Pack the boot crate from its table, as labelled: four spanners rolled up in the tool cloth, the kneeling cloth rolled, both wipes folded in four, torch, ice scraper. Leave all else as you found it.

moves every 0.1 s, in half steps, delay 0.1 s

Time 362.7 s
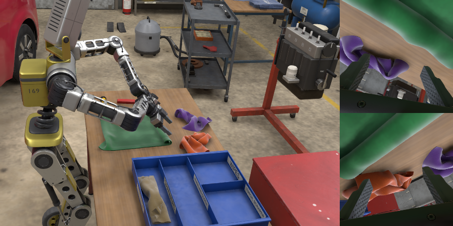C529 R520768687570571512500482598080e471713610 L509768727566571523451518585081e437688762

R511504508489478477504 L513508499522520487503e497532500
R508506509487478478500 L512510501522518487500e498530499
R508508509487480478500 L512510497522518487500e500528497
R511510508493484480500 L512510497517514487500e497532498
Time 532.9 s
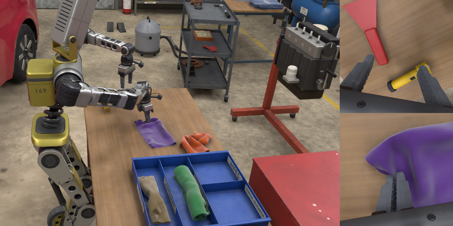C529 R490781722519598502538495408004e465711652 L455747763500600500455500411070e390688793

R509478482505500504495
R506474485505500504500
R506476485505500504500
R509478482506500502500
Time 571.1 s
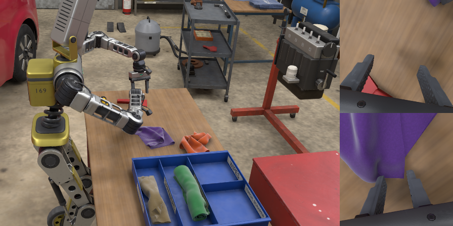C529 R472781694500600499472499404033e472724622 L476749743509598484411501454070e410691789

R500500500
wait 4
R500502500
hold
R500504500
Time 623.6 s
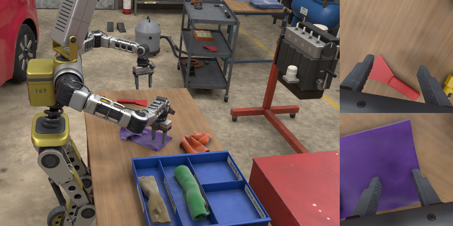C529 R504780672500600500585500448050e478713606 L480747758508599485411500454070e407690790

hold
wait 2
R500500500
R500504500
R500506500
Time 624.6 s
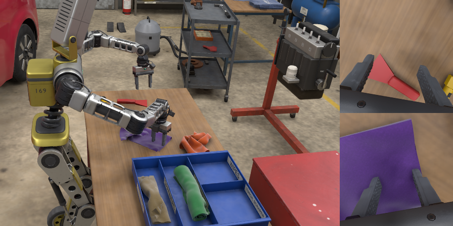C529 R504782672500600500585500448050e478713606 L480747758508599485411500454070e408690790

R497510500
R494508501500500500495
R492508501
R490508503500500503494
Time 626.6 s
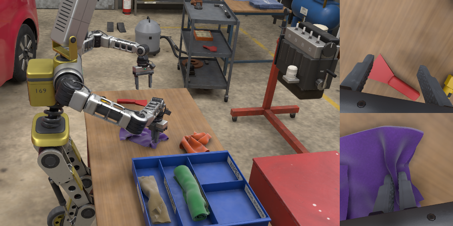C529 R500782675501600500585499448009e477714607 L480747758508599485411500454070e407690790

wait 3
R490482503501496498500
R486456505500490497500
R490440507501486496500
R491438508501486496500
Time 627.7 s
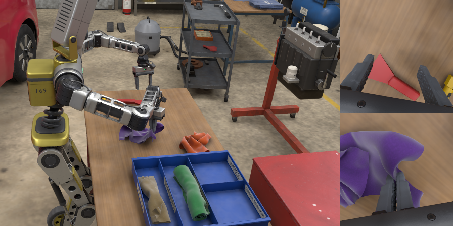C529 R496765677506600502591496460003e480707605 L480747758508599485411500454070e407690790

R494442501499484492500
R498442499499480492500e508464496
R501442496499478492500e508460493
R499440494500478490500
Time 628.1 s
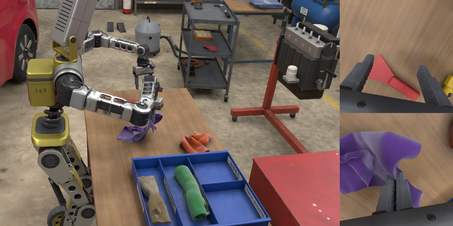C529 R495752677511599502595490471003e481701604 L480747758508599485411500454070e407690790

R499438494498478489500
R496438495498478489500
R499440494497478490500
R500440493497478490500
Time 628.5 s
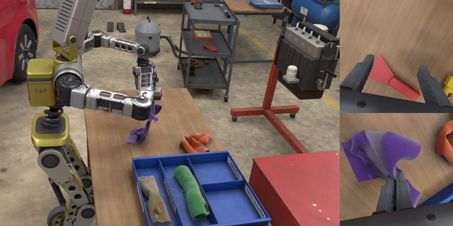C529 R494739676518598504598483487003e482693603 L480747758508599485411500454070e407690790

R503440492498480489500
R503442492498480489500
R509444487498482489500
R515444483498484489500
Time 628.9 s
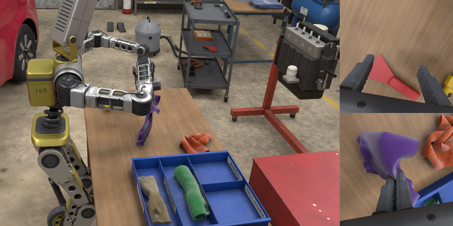C529 R495726674525597505597475503003e483687601 L480747758508599485411500454070e407690790

R517444480498486489500
R519444481498486489500
R520444483498486489500
R521448485497486490500
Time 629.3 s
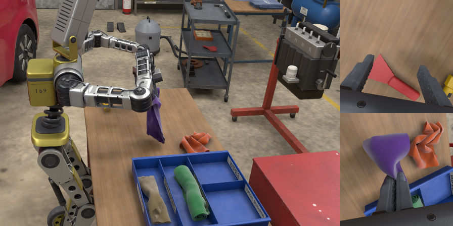C529 R498714671532594507593467514003e482681597 L480747758508599485411500454070e407690790

R513468492498492493500
R505488496
hold
hold
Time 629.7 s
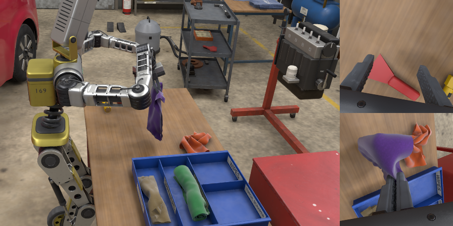C529 R501707668536593508591463520003e481677595 L480747758508599485411500454070e407690790

hold
hold
hold
hold
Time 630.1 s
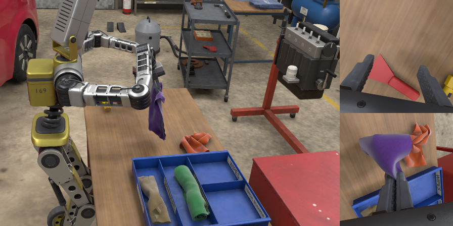C529 R501707668536593508591463520003e481677595 L480747758508599485411500454070e407690790

hold
hold
hold
hold
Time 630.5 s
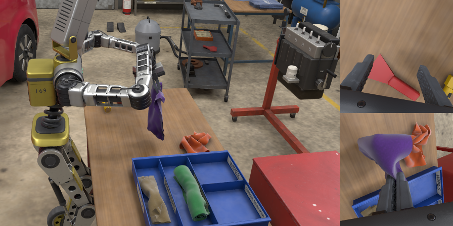C529 R501707668536593508591463520003e481677595 L480747758508599485411500454070e407690790

hold
hold
hold
hold
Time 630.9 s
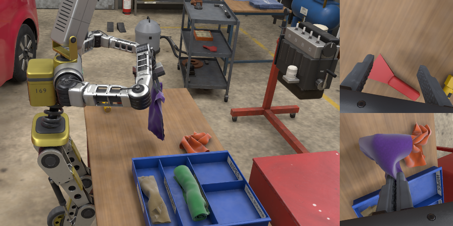C529 R501707668536593508591463520003e481677595 L480747758508599485411500454070e407690790

hold
hold
hold
hold
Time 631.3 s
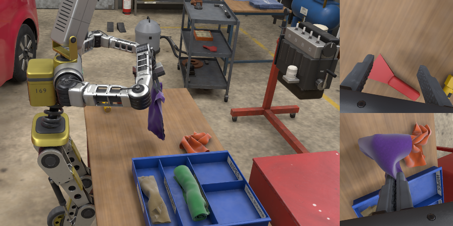C529 R501707668536593508591463520003e481677595 L480747758508599485411500454070e407690790

hold
hold
hold
R499500492500488500500
R500502483500476500500
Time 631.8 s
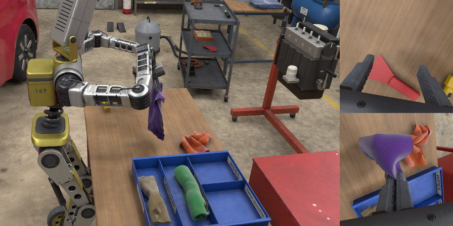C529 R501707668536593508591463520003e481677595 L480747758508599485411500454070e407690790

R498502479501472498500e491506458
R497502480501474498500e490504460
R497502480500474500500
R499502482499472502500
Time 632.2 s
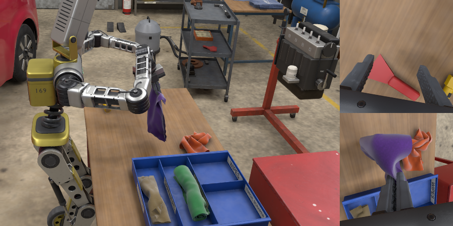C529 R500707665535593515585462536003e479678588 L480747758508599485411500454070e408690790

R500502480500472500500
R498502479500472500500
R498502479500472500500
R500502480500474500500
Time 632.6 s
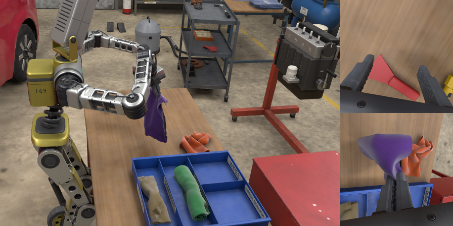C529 R500708660531593522576463553003e477681581 L480747758508599485411500454070e407690790

R500500480500474500500
R498500479500472500500
R498502479500472500500
R498502479500474500500
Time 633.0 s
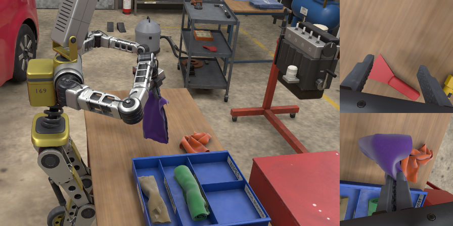C529 R500708656526593527564463567003e474683575 L480747758508599485411500454070e407690790

R497500480500474500500
R496502482500472500500
R496502485500472500500
R497502488500472500500
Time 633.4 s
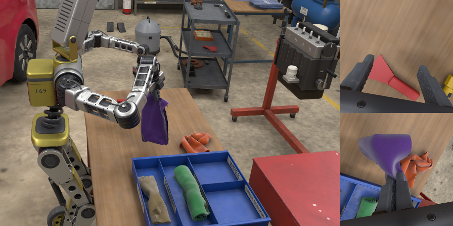C529 R499708652520593532549463578003e471685570 L480747758508599485411500454070e407690790

R496504492500474500500
R496504492497474500500
R496502492497472500500
R497502490500472500500
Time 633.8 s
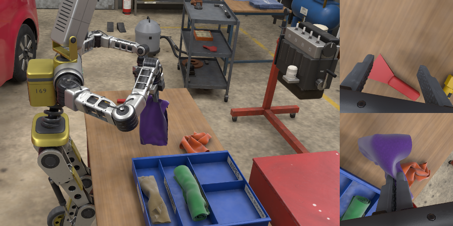C529 R498709650513593534533463587003e470686568 L480747758508599485411500454070e407690790

R497504490500474500500e494498488
R495504489497474500500e496498495
R497502490497472500500e500502500
R497502490500472500500e500502500
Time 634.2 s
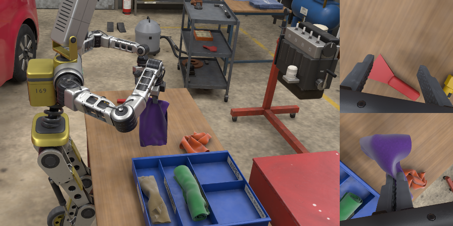C529 R497709647506593535515464592003e469686566 L480747758508599485411500454070e407690790

R497502490500472500500 Le503494500
R497502488498474499500
R495504489497474500500
R495506489499474502500
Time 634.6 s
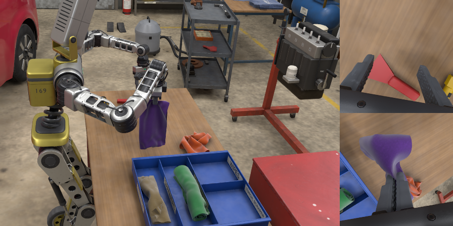C529 R497710645499594535496465593003e468686566 L480747758508599485411500454070e408689790

R498502493500484500500
hold
hold
hold
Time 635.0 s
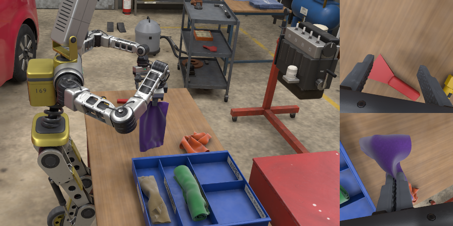C529 R496711644494594534485465593003e468687566 L480747758508599485411500454070e408689790

R499506504500492500500
R495514511500488500500
R493522522500490500500
R494528532500496500500
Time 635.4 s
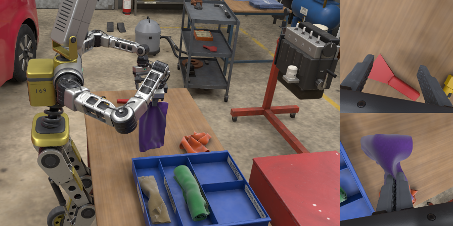C529 R496712645493594534481465592003e469688567 L480747758508599485411500454070e408689790

R493530537
R492530538
R490532537498500499500
R489532539497500498500
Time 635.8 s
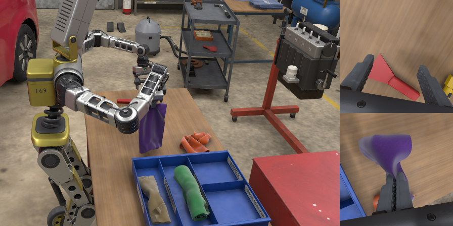C529 R494718652492594534479466592003e472690571 L480747758508599485411500454070e408689790

R489530539496500499500
R490528537496500499500
R492528538496500499500
R492528538
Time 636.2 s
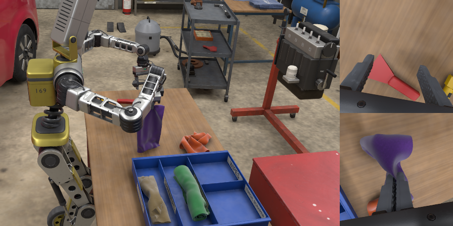C529 R492725660493595531479469593003e475693577 L480747758508599485411500454070e408689790

R492530538497500498500
R491530536497500498500
R491532536496500499500
R491532536496500499500
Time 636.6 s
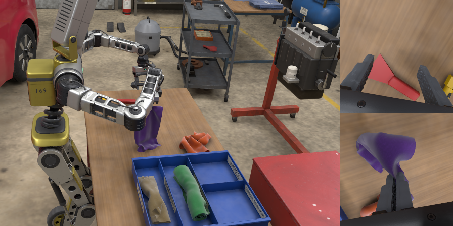C529 R490731669494596528479471593003e478695585 L480747758508599485411500454070e408689790

R491534536494500498500
R491534536
R488534536496500499500
R490532535496500499500e507502538
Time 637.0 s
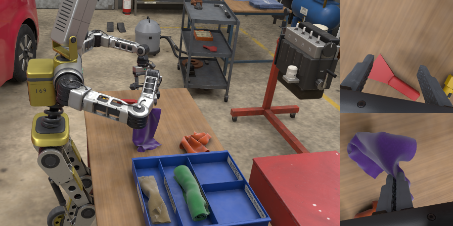C529 R488738676494597524479475594003e480698593 L480747758508599485411500454070e408689790

R490532535495500496500e506504539
R491532536495500496500e503512540
R490532535496500499500e502512541
R491532533496500499500
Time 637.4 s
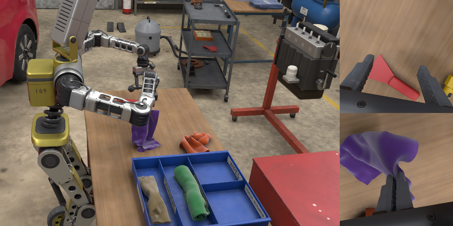C529 R486745684495598521478479595003e481700601 L480747758508599485411500454070e408689790

R492532534496500499500
R491534536496500499500
R491532536497500498500
R491532536497500498500
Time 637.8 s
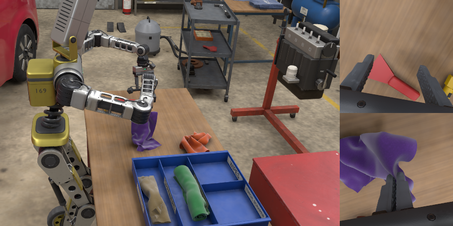C529 R485752691495598517478482596003e481702610 L480747758508599485411500454070e408689790

R491532536496500499500
R491530533496500499500
R495520521
hold
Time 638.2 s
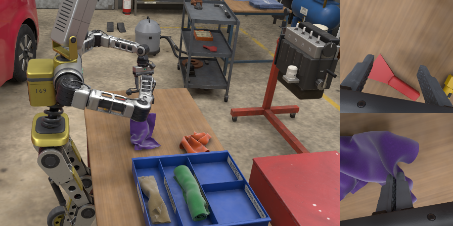C529 R483759699496599514478485597003e480705619 L480747758508599485411500454070e408689790

hold
hold
hold
hold
R496506512
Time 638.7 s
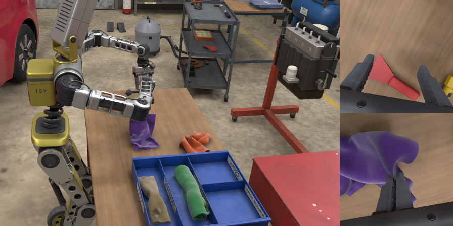C529 R483760700496599514478485597003e480705620 L480747758508599485411500454070e408689790

R493514522503500500500
R490518527504500501500
R490518527504500501500
R490516530504498501500
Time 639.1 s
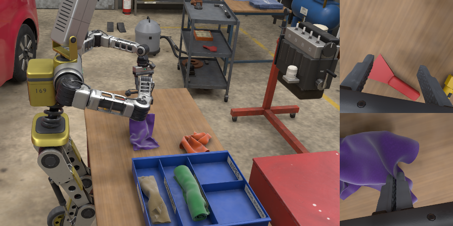C529 R482762703496599516479484596003e479707623 L480747758508599485411500454070e408689790

R491516528504500501500
R491516528506500502500
R491516528506500502500
R490516530504500501500
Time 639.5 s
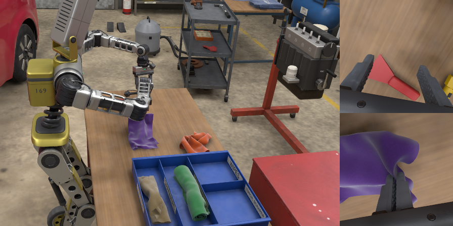C529 R480766710495598519478480596003e477710627 L480747758508599485411500454070e408689790

R490518530504500501500
R491520528
R494520528503500500500
R494522525
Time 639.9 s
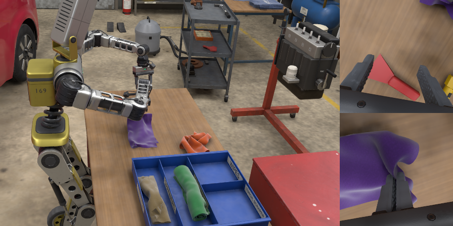C529 R478770716494597522479477595003e475712632 L480747758508599485411500454070e408689790

R493524522
R495524521498500499500
R496526519497500498500
R497528515492500497500
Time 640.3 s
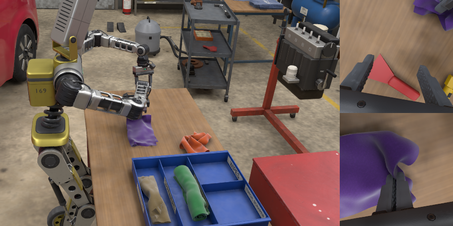C529 R477775721495597522479477595003e472714637 L480747758508599485411500454070e408689790

R497530510490500497500
R497518508
R499506502
hold
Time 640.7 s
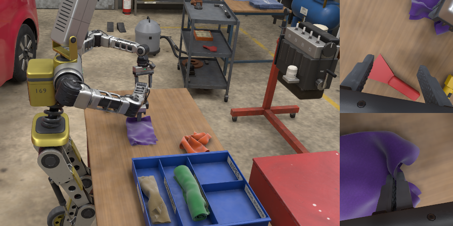C529 R476780724496598517478483596003e469715644 L480747758508599485411500454070e408689790

hold
R500500503498500499514
R502502507497500500525
R500502510497500500500
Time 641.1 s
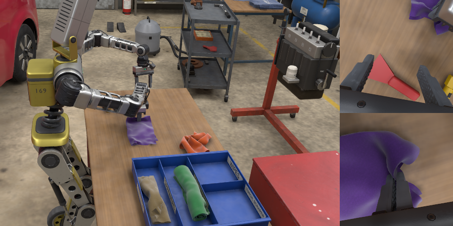C529 R476780724496599517478483596003e469715644 L480747758508599485411500454070e408689790

R498498509496500499511
R497482508
R501468506496500499509
R504462498
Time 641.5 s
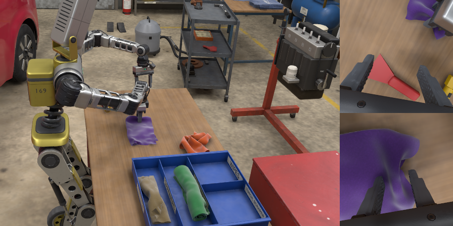C529 R476779726497599514478485596039e467714647 L480747758508599485411500454070e408689790

R504462491498500499507
R505464484497500498500e518476486
R505466479496500499507
R505466476496500499500
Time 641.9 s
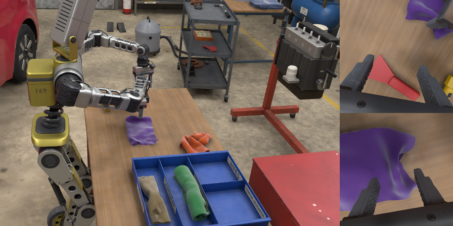C529 R477771724497599512478488597055e470709646 L480747758508599485411500454070e408689790

R505466476496500499508
R506468475
R505470476496500499500
R503482485
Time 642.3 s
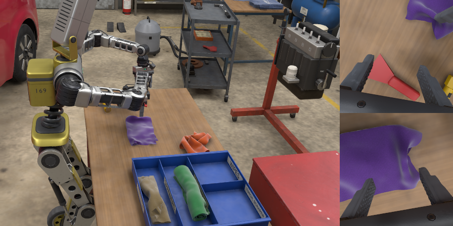C529 R478764719498600509478491597070e473706642 L480747758508599485411500454070e408689790

hold
hold
R500500500
R501502498500500500504
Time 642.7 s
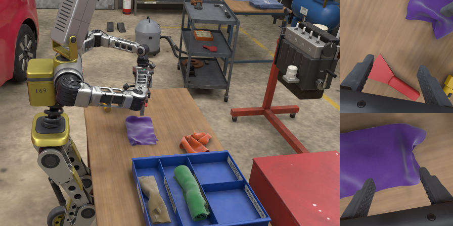C529 R478762717498600508478492597070e474705641 L480747758508599485411500454070e408689790

R502510487497502500500
R503520475496502499504
R502524470496502499500
R504524468493504500503
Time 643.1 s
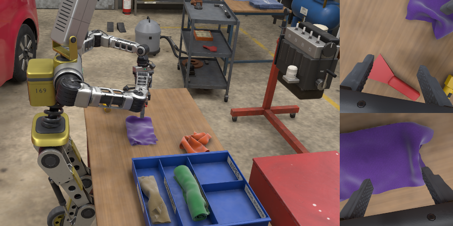C529 R479764714499600506479494598078e475706639 L480747758508599485411500454070e408689790

R504524468493504500500
R505526469494504498503
R507526470496504499500
R506528472496502499500
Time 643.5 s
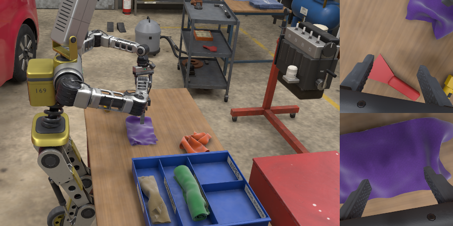C529 R480770707499600501482499598084e476708635 L480747758508599485411500454070e408689790

R505532476
R500536483
R501538488
R502536494
